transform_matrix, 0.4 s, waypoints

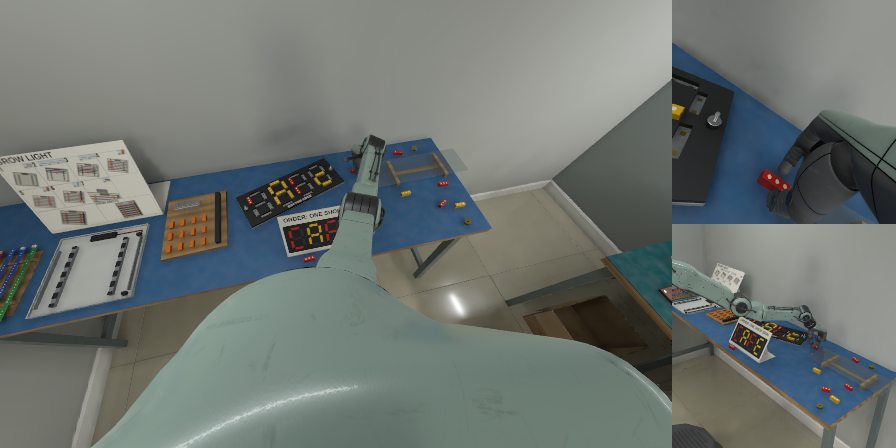R 810 -312 32, 3 0 -100, 99 -12 3, 11, tips 19 35 149, 20 78 150, 8 52 89, -13 48 80. Base. Camera 95 -18 799, 50 -14 -86, -26 -96 0
matrix: 0.124 0.992 0.030 0.810 0.992 -0.124 -0.003 -0.312 0.001 0.030 -1.000 0.032; gripper: 0.011; thumb: 0.019 0.035 0.149; index: 0.020 0.078 0.150; middle: 0.008 0.052 0.089; ring: -0.013 0.048 0.080
base: 0.000 0.000 0.000

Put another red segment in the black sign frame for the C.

matrix: 0.124 0.992 0.032 0.811 0.992 -0.124 -0.006 -0.311 -0.002 0.033 -0.999 0.023; gripper: 0.012; thumb: 0.019 0.034 0.148
